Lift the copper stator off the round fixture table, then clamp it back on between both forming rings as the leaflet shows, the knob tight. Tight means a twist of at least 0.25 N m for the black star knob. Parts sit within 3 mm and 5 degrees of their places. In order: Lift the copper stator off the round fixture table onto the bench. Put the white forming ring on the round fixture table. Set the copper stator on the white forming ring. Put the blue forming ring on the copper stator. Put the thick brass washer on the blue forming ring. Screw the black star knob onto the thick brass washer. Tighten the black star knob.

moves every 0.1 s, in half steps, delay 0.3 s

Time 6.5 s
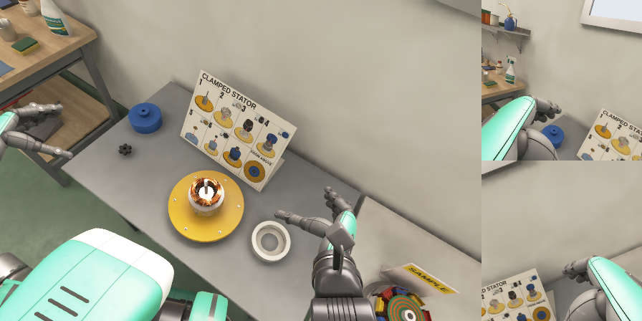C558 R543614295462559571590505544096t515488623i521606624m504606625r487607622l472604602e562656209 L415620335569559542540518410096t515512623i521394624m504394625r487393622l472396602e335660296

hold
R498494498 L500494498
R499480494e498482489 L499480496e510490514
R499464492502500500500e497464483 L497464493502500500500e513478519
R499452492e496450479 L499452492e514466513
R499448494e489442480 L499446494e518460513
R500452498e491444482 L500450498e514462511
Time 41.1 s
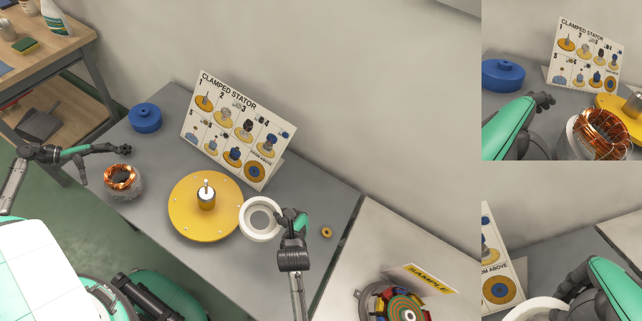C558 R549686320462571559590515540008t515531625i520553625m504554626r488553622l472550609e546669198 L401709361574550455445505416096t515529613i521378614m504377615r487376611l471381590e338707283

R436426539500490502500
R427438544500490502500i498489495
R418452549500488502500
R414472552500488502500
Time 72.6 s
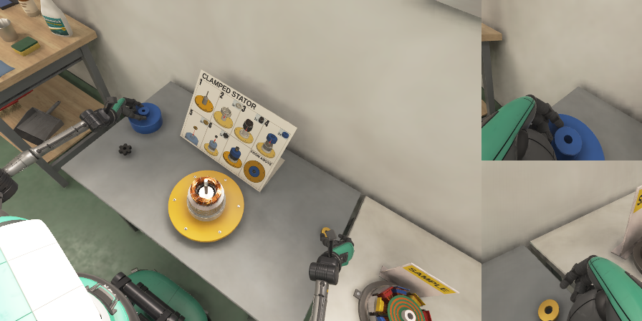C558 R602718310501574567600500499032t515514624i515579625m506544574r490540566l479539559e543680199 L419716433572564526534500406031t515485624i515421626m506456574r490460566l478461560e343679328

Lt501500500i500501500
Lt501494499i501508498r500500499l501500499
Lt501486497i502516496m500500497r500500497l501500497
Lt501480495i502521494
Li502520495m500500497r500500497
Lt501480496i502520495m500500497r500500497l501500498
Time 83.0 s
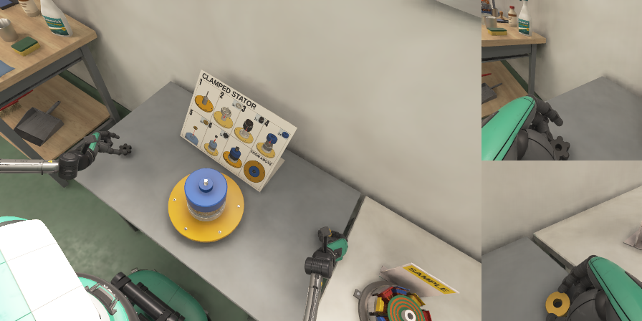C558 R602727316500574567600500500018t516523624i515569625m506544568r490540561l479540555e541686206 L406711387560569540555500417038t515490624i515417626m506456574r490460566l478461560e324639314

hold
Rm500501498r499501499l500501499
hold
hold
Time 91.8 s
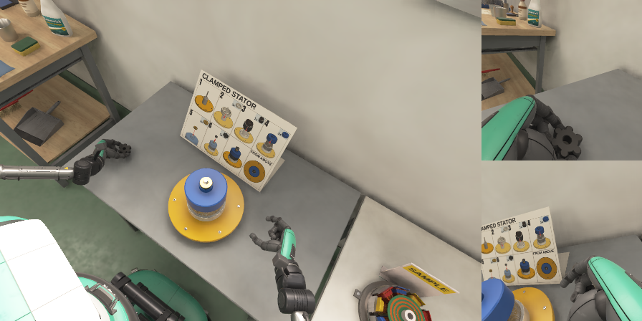C558 R533681304441558556569500573035t515512624i515581625m506544574r490541566l479539559e539638176 L406726392557570543560500420021t515479624i515431625m506456571r490460563l479461557e327654319

hold
Lm500500497r500499497l500500498
L498500500
Lm500500497l500499499
R500498500
Lm500499498r500499499l500499499
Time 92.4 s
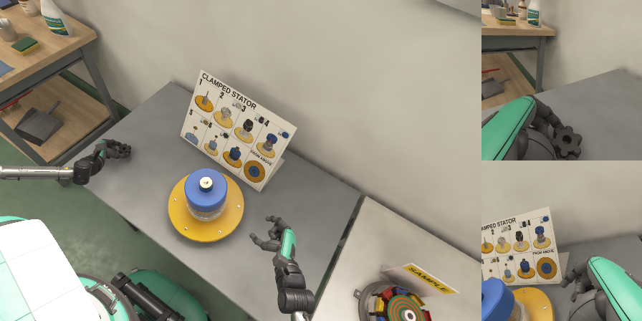C558 R533681304441558556569500573035t515512624i515581625m506544574r490541566l479539559e539638177 L406726392557570543560500420020t515479624i515431625m506456566r490460558l479460553e327654319

hold
L500492498
R500500500 L500480498r499499499l500499499
L504466499
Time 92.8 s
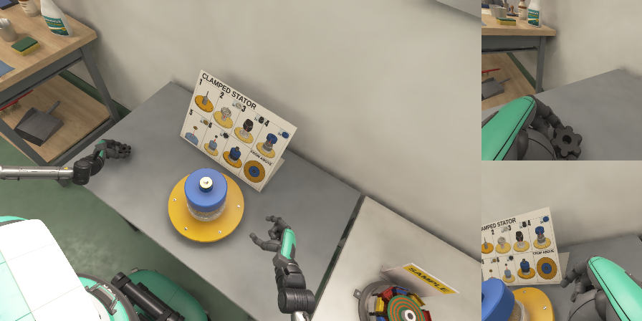C558 R533681304441558556569500573035t515512624i515581625m506544574r490541566l479539559e539638177 L405727392557570543560500420021t515479624i515431625m506455563r490458557l478459552e326653319

L511456496500502500500
L522450492500506500500
L537448484500510500500
L553444477500514500500
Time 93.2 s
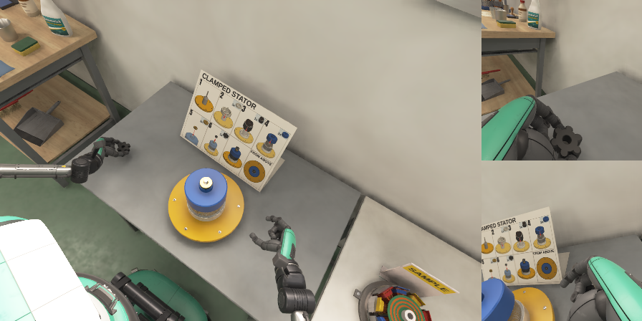C558 R533681305441558556569500573035t515512624i515581625m506544574r490541566l479539559e539638177 L406722392557570543560500420021t515479624i515431625m506455562r490458556l478458551e326651319

L566436471500518500500
L573432468500520500500
L577428469500520500500r500499500
L577430469498520500500t501488498i502512497
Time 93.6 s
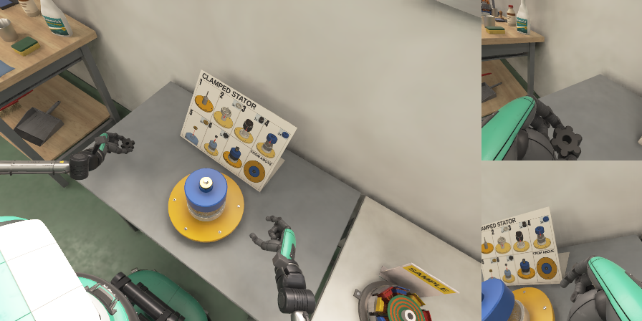C558 R533681305441558556569500573035t515512624i515581625m506544574r490541566l479539559e539638177 L415710388560570538553500415021t515479624i515431625m506455562r490458556l478458551e326648318

L577430469498520498500t501486498i502514497
L577428467500520498500t501484497i503516496
L577428469500520500500t501482496i503518495
L577430469500522500500t501480495i503520494e555554542
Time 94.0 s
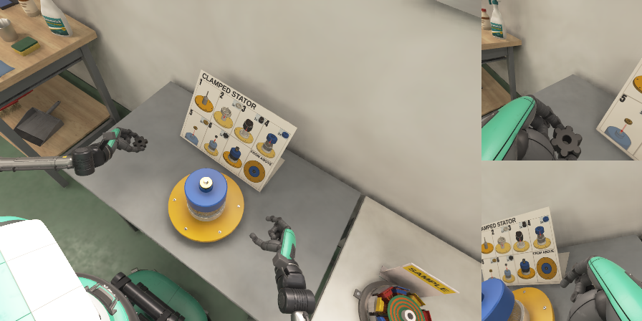C558 R533681304441558556569500573035t515512624i515581625m506544574r490541566l479539559e539638177 L432695380565570528540500408021t515479624i515431625m506455562r490457556l478458551e328653321

L577430469500522500500t502479495i503521494e567544546
L577430467500520498500e577536548
L579430465500520498500e585526548
L580434463500522498500
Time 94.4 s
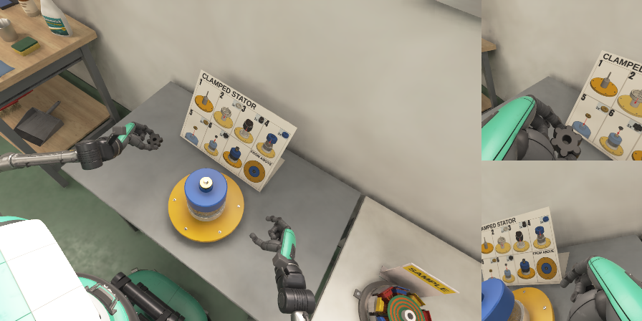C558 R533681305441558556569500573035t515512624i515581625m506544574r490541566l479539559e539638177 L448680373569570518526500403020t514478624i515431625m506455562r490457556l478458551e337665329

L581438457500522498500
L578450449500522500500
L578464439500524500500
L573484430500524498500
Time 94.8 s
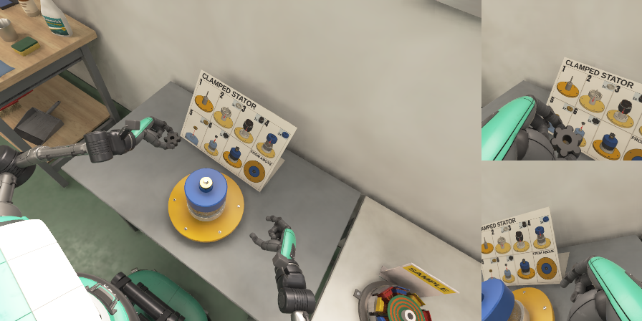C558 R533681305441558556569500573035t515512624i515581625m506544574r490541566l479539559e539638177 L465665365571570507510500401020t514478624i516431625m506455562r490457556l478458551e355671339

L567506420500524498500e557506508
L554522422500522500500
L542532432500518500500t503486497i501514496
L529532452500512498500t503488498i500512497
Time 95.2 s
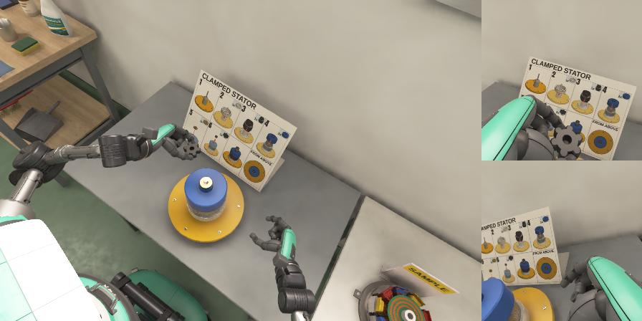C558 R533681305441558556569500573035t515512624i515581625m506544574r490541566l479539559e539638177 L482659350571570495493500400020t514478624i516431625m506455562r490457556l478458551e374672344

L514528476500506498500t503491499i500509498
L504520491500504500500
Lt500491498
L498502500t500490498
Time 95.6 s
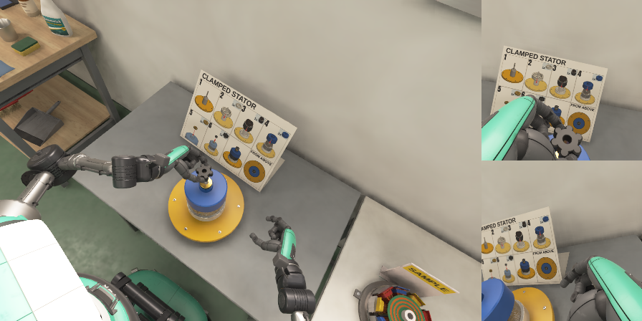C558 R533681304441558556569500573035t515512624i515581625m506544574r490541566l479539559e539639177 L490666337570570487481500402020t516478624i515431625m506455562r490457556l478458551e381675344

hold
hold
L502504502
L501510504504500499500
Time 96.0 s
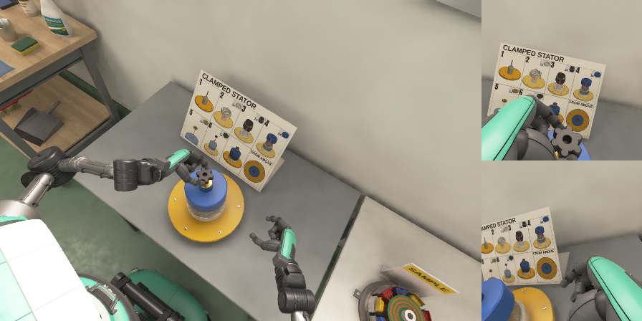C558 R533681305441558556569500573035t515512624i515581625m506544574r490541566l479539559e539639177 L490668337570570486480500402021t516479624i515431625m506455562r490457556l478458551e381677343

L501514504507500497500
L502514502
L500512500502498498500
L500510500
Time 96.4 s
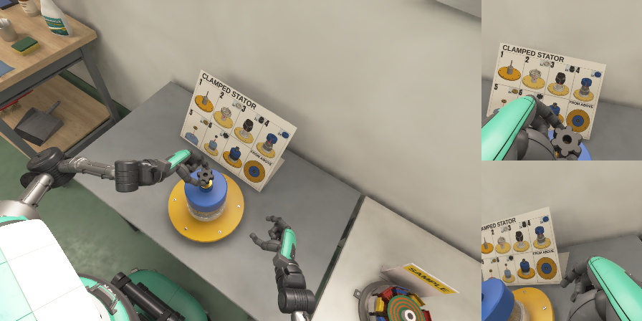C558 R533681305441558556569500573035t515512624i515581625m506544574r490541566l479539559e539639177 L490669337571570487480502402021t516479624i515431625m506455562r490457556l478458551e380677343

L500508500
L500510500t499489498i501510498
Lt499490498i501509498
Lt499488498i502511498
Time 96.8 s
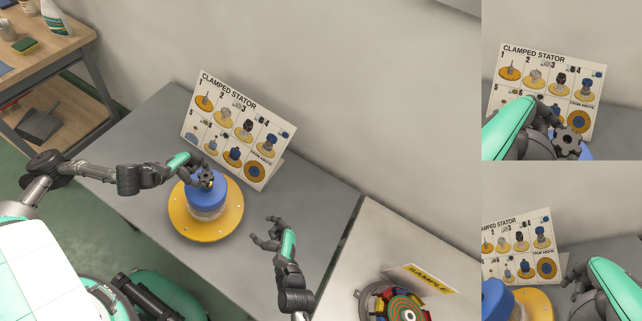C558 R533681304441558556569500573035t515512624i515581625m506544574r490541566l479539559e539639177 L491672337571569489481504402021t516479624i515431625m506455562r490457556l478458551e379679342

L502504502t499486497i502513497
Lt499484497i502516496
L502504502500504500500t499480496i503518495
L501504504500516500500t499478495i503520494
L503502505500530500500e465490500
L503502507500538500500t499479495
L503502507500540500500
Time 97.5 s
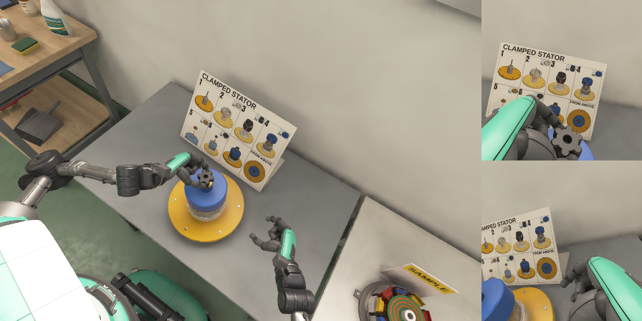C558 R533681304441558556569500573035t515512624i515581625m506544574r490541566l479539559e539639177 L490672337572569488480504402020t517479624i515432625m506455562r490457556l478458551e378679342

L505502505500540500500
L505502505500540500500
L505502505500540500500
L506502503502538498500
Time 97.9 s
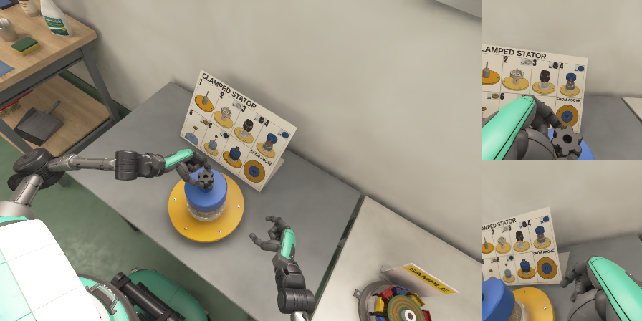C558 R533681304441558556569500573035t515512624i515581625m506544574r490541566l479539559e539639177 L491672337566569471456504410020t517478624i515432625m506455562r490457556l478458551e371677342

L506502503500538498500
L506502503500540500500
L506502501500540500500
L506502501500540498500
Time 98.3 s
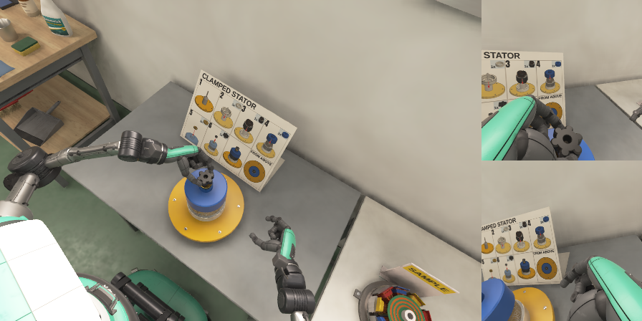C558 R533681304441558556569500573035t515512624i515581625m506544574r490541566l479539559e539639177 L491672338555569454433504426020t516478624i515432625m506455562r490457556l478458551e369676342

L506502501500540498500
L506502499500540500500t498484497i502516496
L506502499500540500500t500495499i501505499
L507502497500538500500t500501500i500499500
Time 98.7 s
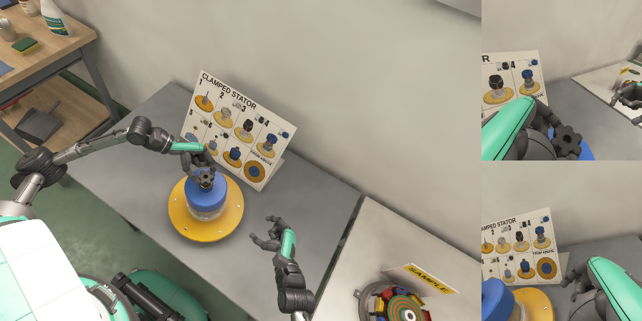C558 R533681305441558556569500573035t515512624i515581625m506544574r490541566l479539559e539639177 L491672338540569440415504448020t516478624i515432625m506455562r490457556l478458551e374677343

L505502497500524498500t500501500i500499500
Lt500502500i500498500
L499500496506500499500t499502500i500498500
L497500493514498498500t499505500i500493500m500501502r500501501l500501501
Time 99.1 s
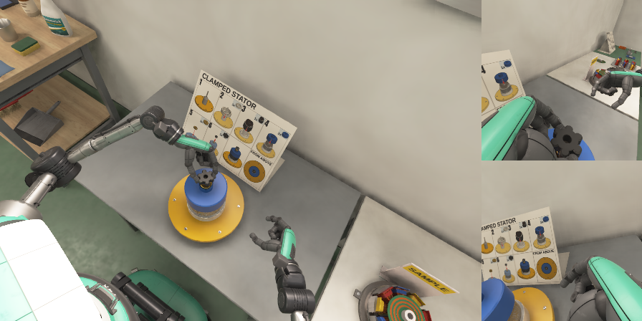C558 R533681305441558556569500573035t515512624i515581625m506544574r490541566l479539559e539639177 L491672338521569431404504474021t517479624i515431625m506455562r490457556l478458551e384677344

L495498493523498498500t499511500i501486500m500501506r500501502l501503503
L493498493529496499500t499512500i501481499m500502507r500502506l500501504
L493496493533494498500t499508500i500488500m500501507r500501504l501501503
L491496492535494496500i500496500m500500506r500503504l501500506e473480503
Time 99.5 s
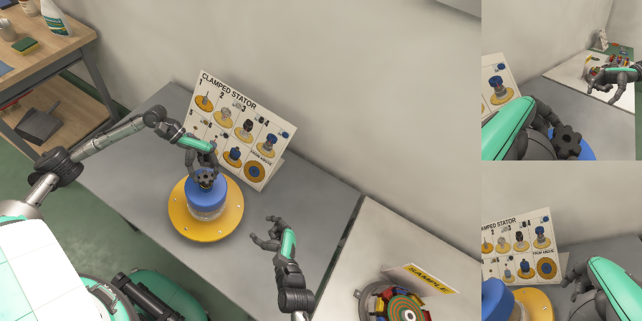C558 R533681305441558556569500573035t515512624i515581625m506544574r490541566l479539559e539639177 L491673337520572434403506477026t516482624i515427625m506455563r490457556l478458551e384676344

L491498492537494496500i500502500r500501505
L491500492537494496500i500503500
L493500493537494496500m500500501r500499503l500500502
L493498493537494496500m500500501
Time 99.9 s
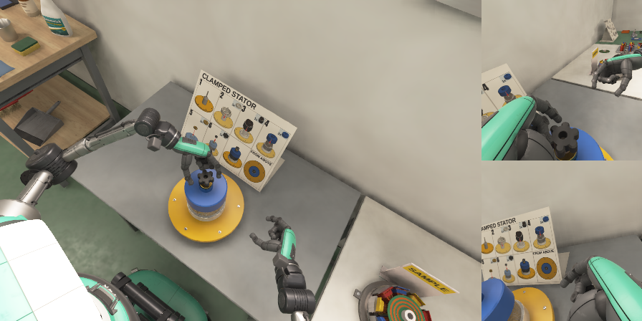C558 R533681305440558556569500573035t515512624i515581625m506544574r490541566l479539559e539639177 L490673337524585453404514476044t515493624i515411625m506457571r490459561l479461555e380673345

L493500493535494498500r500500501
L494500491531494497500
L493500493525496498500
L495500495516498499500
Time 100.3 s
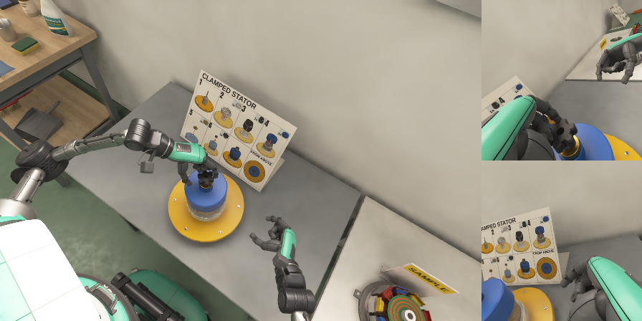C558 R533681305440558556569500573035t515512624i515581625m506544574r490541566l479539559e539639177 L489673336528594480406523477043t515493624i515414625m506457574r490460566l479461560e375671345

L498498498508500499500
L498498498504500499500
Li501503501
hold
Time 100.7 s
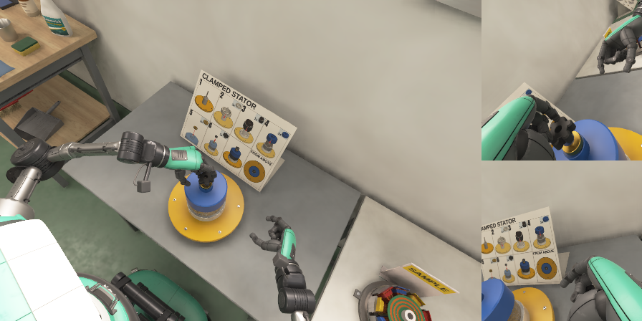C558 R533681305440558556569500573035t515512624i515581625m506544574r490541566l479539559e539638177 L487673336530595498407529478044t515493624i515412625m506457574r490460566l479461560e374669345

Li501504501
L500500488500498500500
L498500477500496500500
L488500465500494500500i501505500
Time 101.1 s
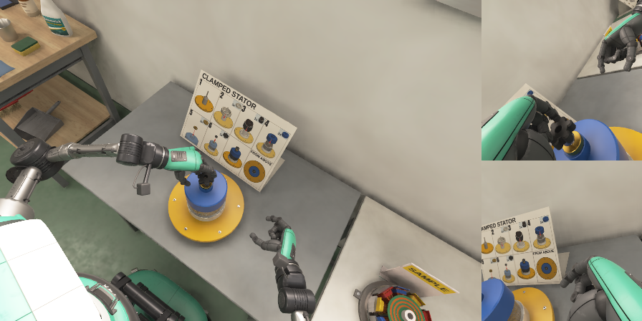C558 R533681305441558556569500573035t515512624i515581625m506544574r490541566l479539559e539638177 L487673336530595500407530479044t515493624i515411625m506457574r490460566l479461560e373669345

L478500464500492500500
L466500472500492500500
L458500486500492502500i500506500
L458500507500490502500
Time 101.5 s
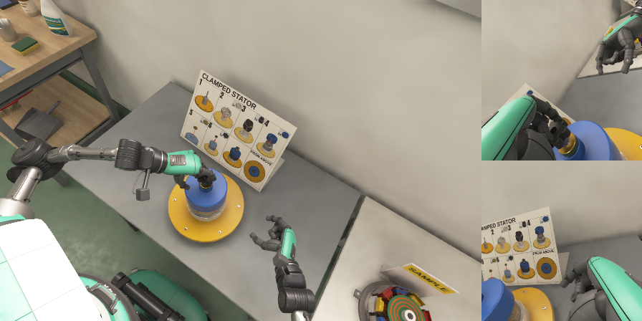C558 R533681305440558556569500573035t515512624i515581625m506544574r490541566l479539559e539638177 L487673332530595501408530476045t515493624i515411626m506457574r490460566l479461560e374670345

L465500524500490500500
L480502533500490500500i498504499
L495502540500490500500i498501499
L513500539498490500500i498498500
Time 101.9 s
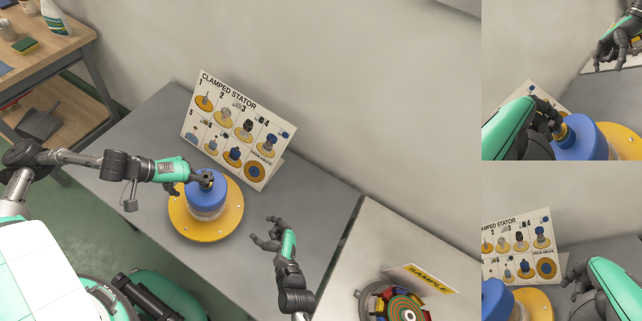C558 R533681304440558556569500573035t515512624i515581625m506544574r490541566l479539559e539638177 L479673329530595503409529470043t515493624i516414626m506457574r490460566l479461560e368669344

L527500529498490500500i498496500
L538500513500490500500i499494500
L545500498500492500500i499491500
L545500475500492500500i501490500e553498511
